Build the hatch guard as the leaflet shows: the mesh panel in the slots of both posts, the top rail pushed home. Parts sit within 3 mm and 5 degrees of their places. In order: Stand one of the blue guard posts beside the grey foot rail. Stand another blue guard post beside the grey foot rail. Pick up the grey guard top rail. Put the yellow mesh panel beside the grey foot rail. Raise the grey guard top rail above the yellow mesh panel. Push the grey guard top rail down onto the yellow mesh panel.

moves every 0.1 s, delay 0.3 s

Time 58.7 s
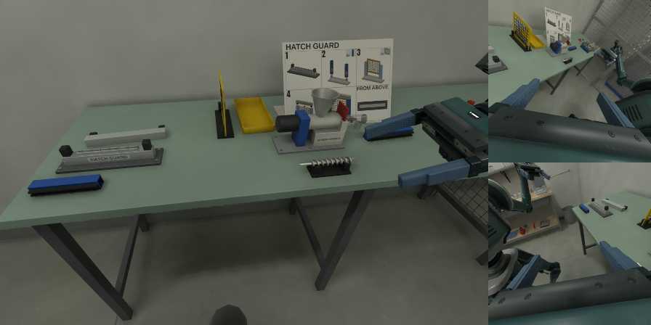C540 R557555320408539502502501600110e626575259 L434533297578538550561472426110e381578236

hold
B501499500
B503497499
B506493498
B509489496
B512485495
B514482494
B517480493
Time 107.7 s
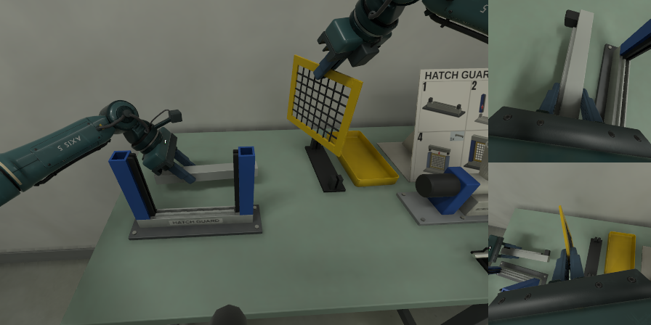C540 R541543373469580551585499553005e608520295 L474604363560580507511500401038e406559293

R453477472499482499500
R452478472500482499500
R452480472500481500500
R452482471500481500500e471488509
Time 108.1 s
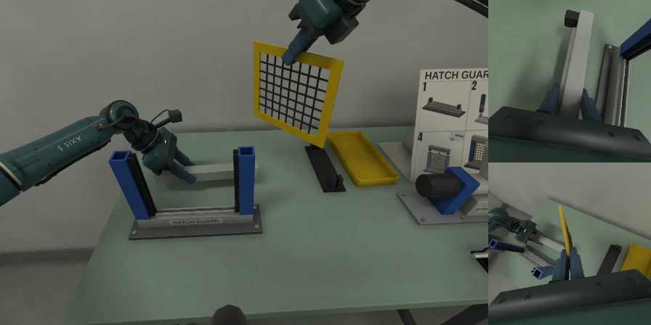C540 R521532362458581541568499573005e599515299 L474604363560580507511500401038e406559293

R452485471500481500500e470489508
R453487472500480500500e468492508
R458491474499480500500
R463496476499481500500
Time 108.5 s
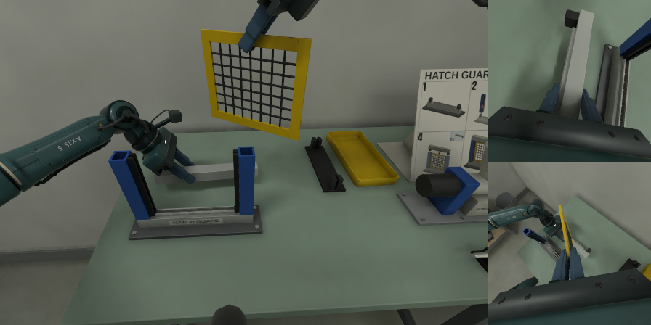C540 R501524350449582528546498589005e587510303 L474604363560580507511500401038e406559292

R467500478500480500500
R472504481500480499500
R480506486500483500500
R487507491499487500500
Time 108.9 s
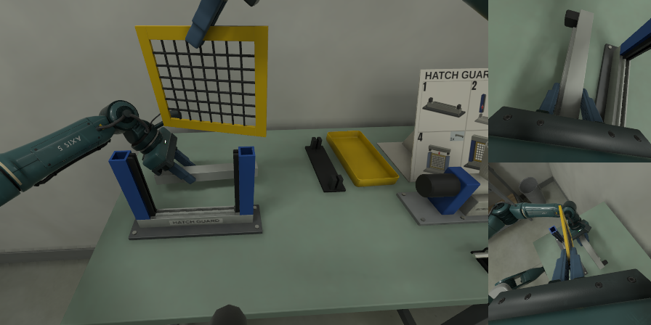C540 R483521340444582511519499598005e574510306 L474604363560580507511500401038e406559292

R494506495500492500500
R498502498500497500500
hold
hold
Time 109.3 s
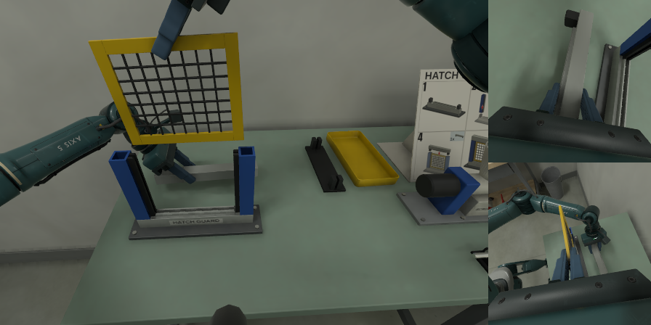C540 R476524335444583498496500600005e568512308 L474604363560580507511500401038e406559292

hold
hold
hold
R500499499
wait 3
R498503500
R496508500501499499500
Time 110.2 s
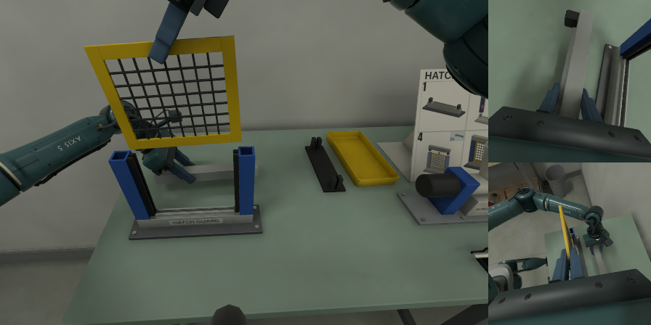C540 R475524334444582497495500600005e568512308 L474604363560580507511500401038e406559292

R497510500
R499508500
R501507500
R500506500
R497503500
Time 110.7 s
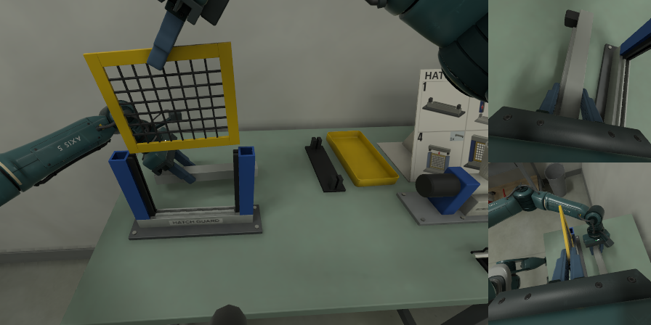C540 R474527335444583497494499600005e568514309 L474604363560580507511500401038e406559292

R494501499
R498502499500500502500
R503504500500500504500
R507507500499500505500
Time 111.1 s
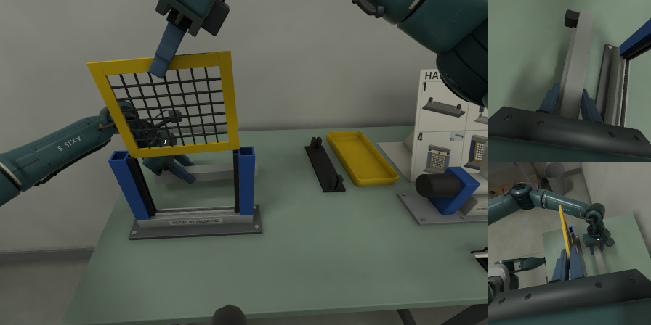C540 R474530335444583497494499600005e567514309 L474604363560580507511500401038e406559292

R506509500499500504500
R504509500
R502508500
R501505500
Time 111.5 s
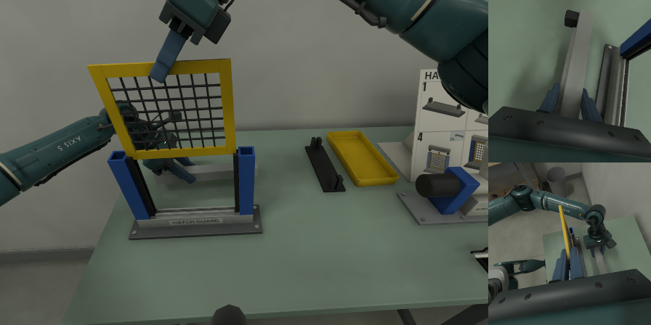C540 R475532334440580497494499600005e572518310 L474604363560580507511500401038e406559292

hold
hold
hold
R500511499
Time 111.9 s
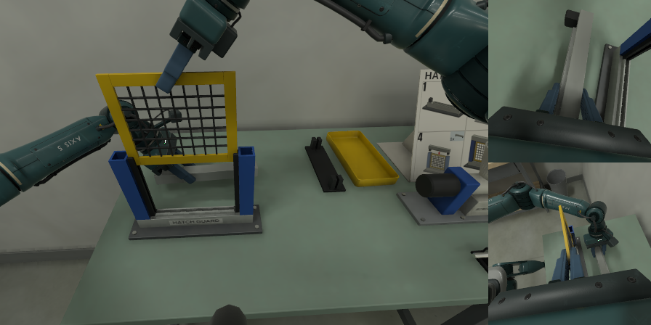C540 R475535335439579497494500600005e573520310 L474604363560580507511500401038e406559292

R500524500
R501536501
R501540500
R500545500
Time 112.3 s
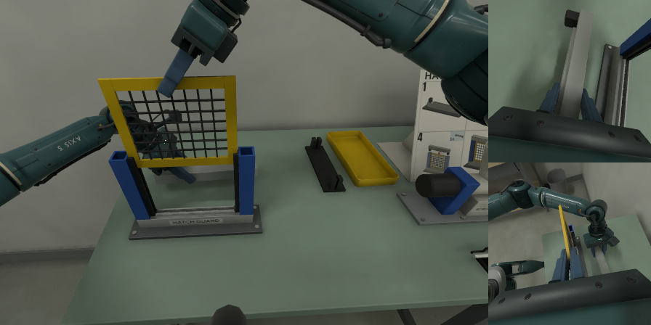C540 R475540335439579497494499600005e574523310 L474604363560580507511500401038e406559293

R500544500
R500539500
R500533500
R500525500e502508500
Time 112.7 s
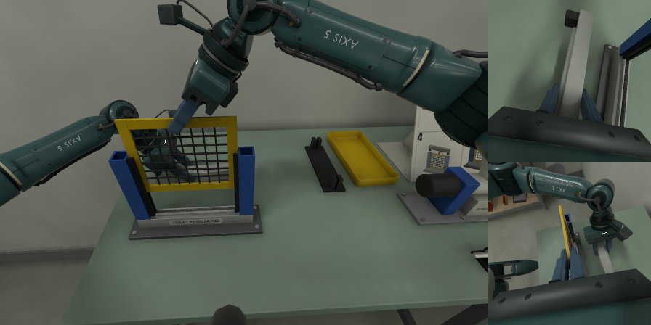C540 R475558335439579496494500600005e578532311 L474604363560580507511500401038e406559292

R501518500
R501512500
R501510500
R500506500
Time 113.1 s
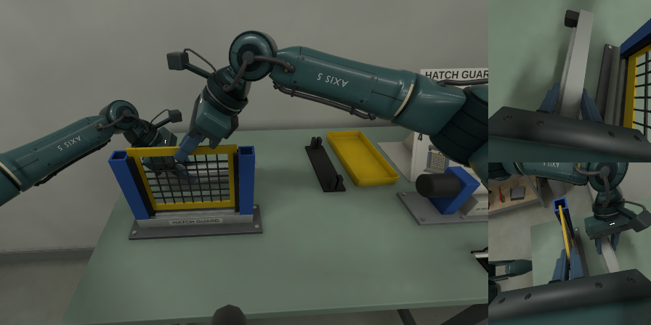C540 R475569335439579496494500600005e579537311 L474603363560580507511500401038e406559292

hold
hold
R500503500500500500540
R500503500500500500540
R500501500500500500540
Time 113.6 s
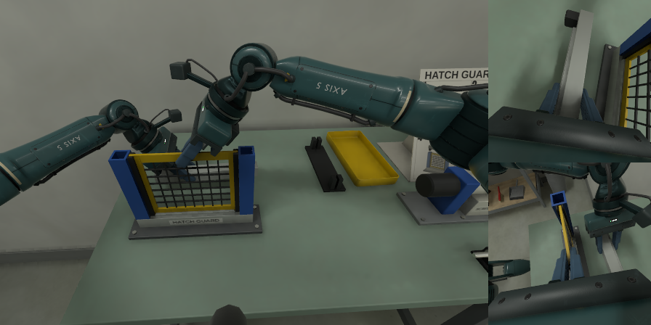C540 R476571335439579496494500600005e579538311 L474603363560580507511500401038e406559293

R500499499501500500540
R500499499501500500532
R500500500
hold
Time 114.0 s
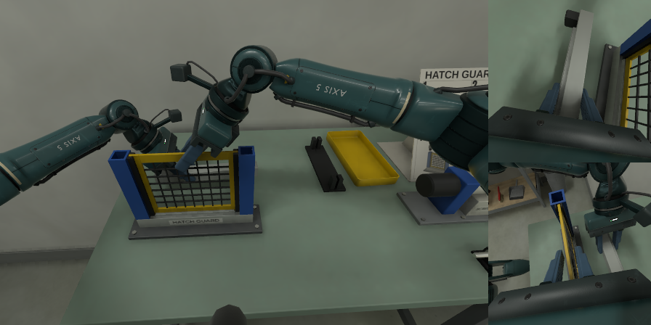C540 R476572335439579496494500600032e579538311 L474603363560580507511500401038e406559293

hold
R501498499 L501497499500500499500
R507490500 L503485497497498497500
R514480501 L505470493493496496500
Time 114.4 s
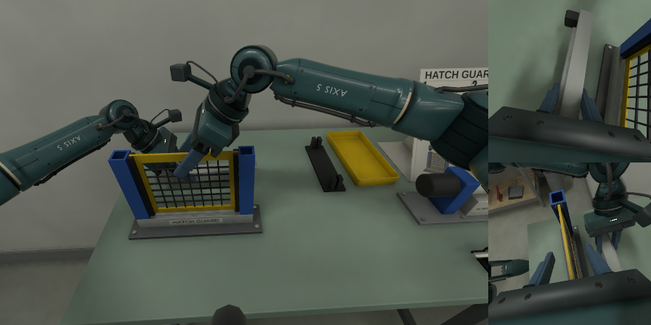C540 R476572335439579497494499600060e579538311 L474603363560580507511500401038e406559293

R521471501 L507456490489494495500
R524466501500499500500 L509448487486493493500e498480504
R526462502503495501500 L510445486485492492500e497478503
R527460503506491502500 L511446485484492492500
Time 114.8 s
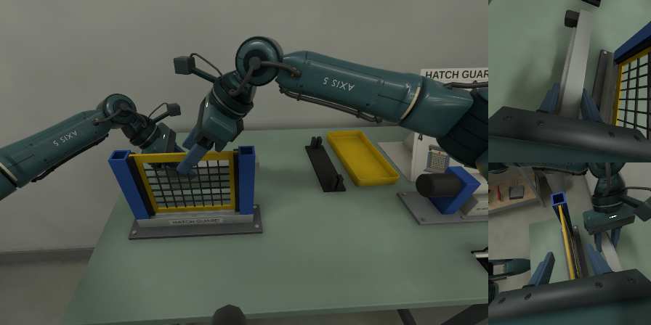C540 R479567335439579497494499600060e583535310 L476595361562578504515493401038e405556293

R529458505508489502500 L512447484484492492500
R529457506508488502500 L512448484484492492500
R528457507508487502500 L512451484484492492500
R528457508508487502500 L512453485484491492500
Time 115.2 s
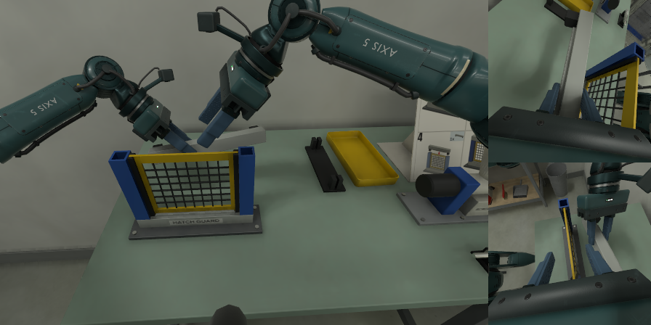C540 R491551336438578496486493599060e590530307 L479573355570572494524469408038e404548294

R527459508509487502500 L512457485484492492500
R526459509510486503500 L511460485484492491500
R522464508510485503500 L511464485484492491500
R516469507510485503500 L511467485484491492500
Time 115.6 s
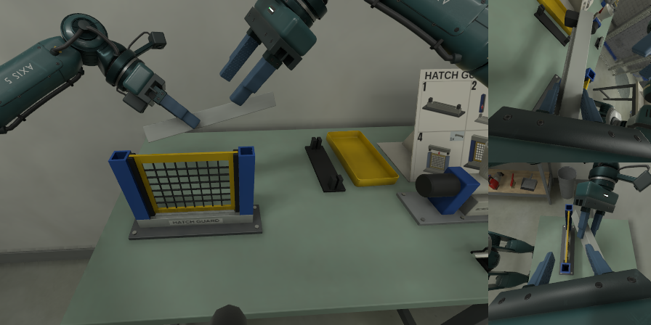C540 R502533339436577494468481593060e593525305 L484553348577562487530446421038e404543294

R508480506510486503500 L511470486484491492500
R501490503509487503500 L510474486484492492500
R497499502507489502500 L510479487484493492500
R495503500505492501500 L509483488486493492500
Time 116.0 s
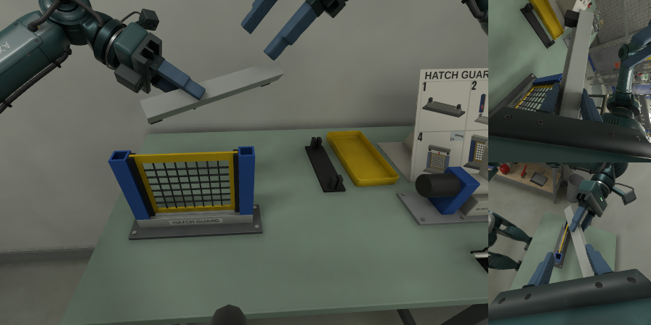C540 R511518343434575492451466580060e591520305 L489539341585550484532426440038e402541293

R495504499 L507488490488494494500
L505493493491495495500
R500500500 L503497497
hold
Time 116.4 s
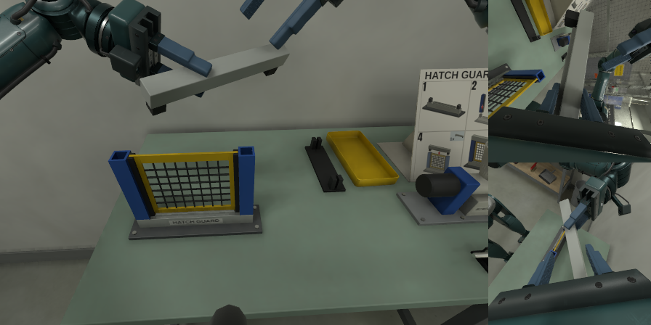C540 R510518343434574489441458569060e589521306 L492531336591537483529412462038e400542291

L500499500
R500500500
hold
hold
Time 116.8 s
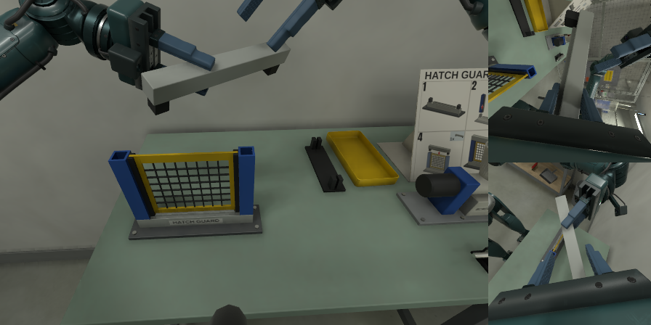C540 R509518343434574489441458569060e589521306 L494530335593534484527409468038e399542291

R494507501500499500500
R488513501500497500500
R483517501500497500500
R483518500500498500500
R483519498
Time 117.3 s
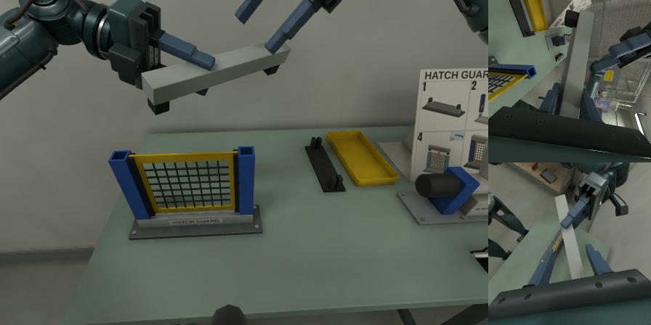C540 R507521344434574488440458568060e587522307 L494530335593534484528409468038e399542291

R484518497
R485517497
R488514497
R493508498
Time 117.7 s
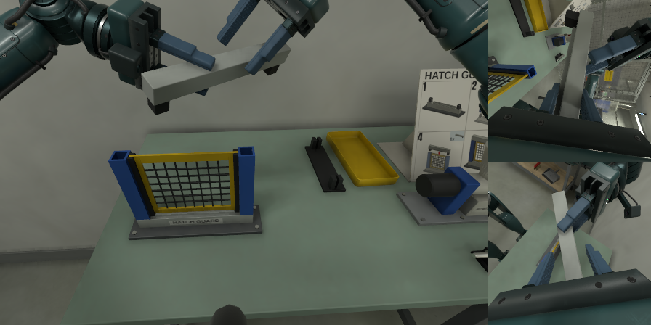C540 R500528343434574486438458567060e585526309 L494530335593534484528409468038e399542291

hold
hold
hold
R500500500500500500460
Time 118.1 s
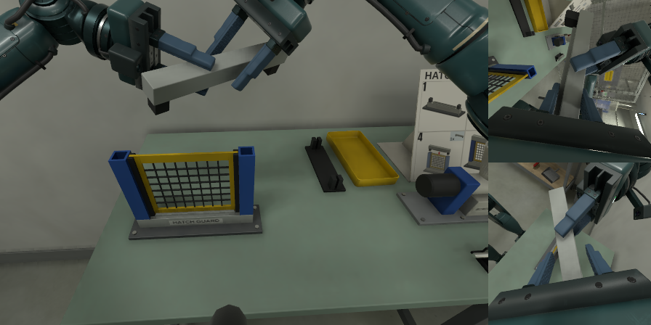C540 R497532342434574486438458567060e584528309 L494530335593534484527409468038e399542291

R500500500500500500460
R500500500500500500460
R500500500500500500460
R500500500500500500460
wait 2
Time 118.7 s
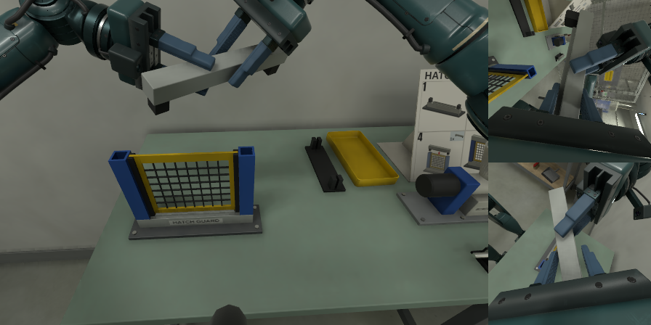C540 R497532342434574486439458567036e584528309 L494530335593534484527409468038e399542291

hold
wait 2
L500500499500500500532
hold
L500500500
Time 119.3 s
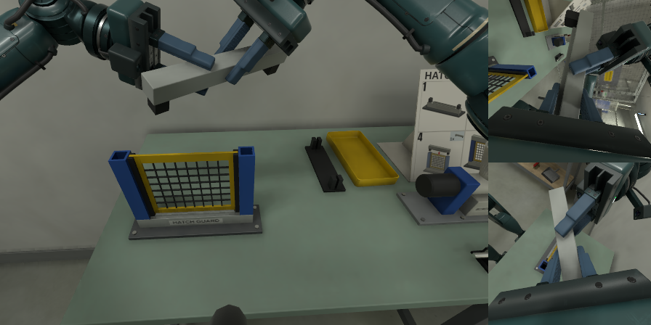C540 R497532342434574486438458567030e584528309 L493530335593534484527409468038e399542291

hold
hold
hold
L493498501
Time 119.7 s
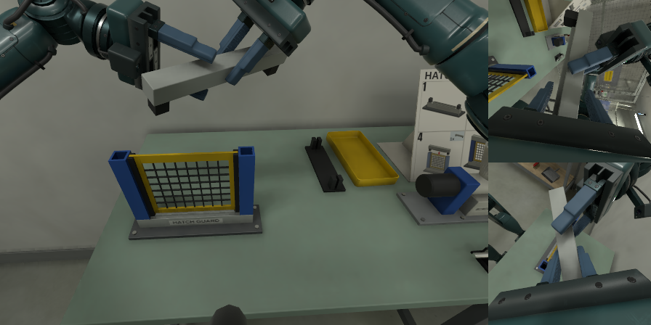C540 R497533342435574486438458567030e584528309 L494529335593534484527409468069e399542291

L481493503
L469488505
L462486506
L457486505
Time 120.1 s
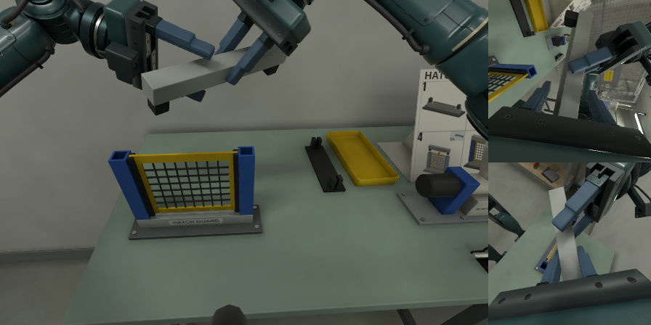C540 R496532342434574486438458567030e584528309 L490528335593534484527409468070e398542290

L453487503
R498500499499502500500 L451490500
R495504497497505499500 L451494496e485495486
R490508496494510498500 L451498493e485496483
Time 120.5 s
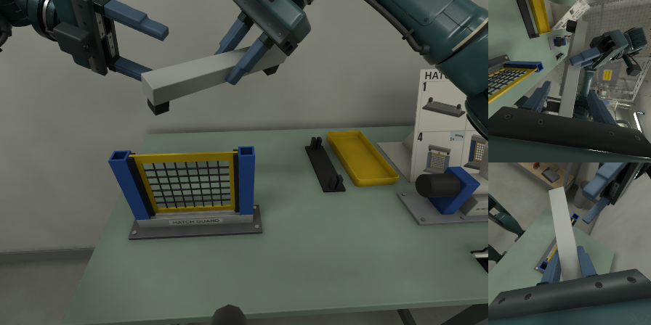C540 R496532342434574486438458567030e584528309 L472523338593534484527409468070e393540286

R486510494492513497500 L451502490e484499481
R483511492491515496500e497494500 L451504488
R481510492491515496500e494493501 L452505487
R481511492491515496500 L457504488
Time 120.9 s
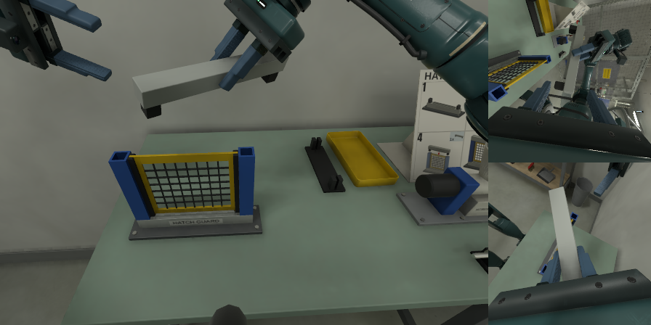C540 R493536341435575489447465577030e584529309 L452522336593534484527409468070e387538279

R482513492490515496500 L466503492499500500500
R483514492490515496500 L479501495
R484514493491515496500 L491500497
R486516493491515496500 L498500499
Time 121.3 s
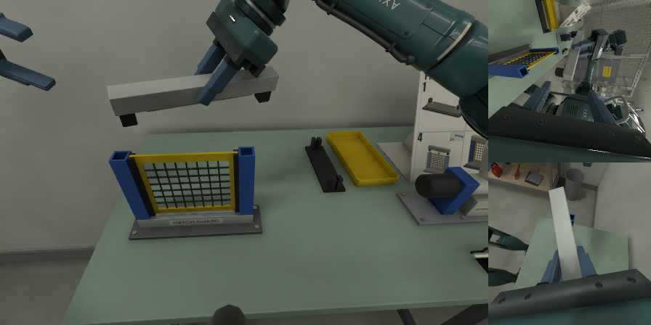C540 R485541338438578493464479591030e581527310 L434523331593534485527409468070e382539273

R488519494491515497500
R492518496492513497500
R495515498494510498500
R498509499496506499500
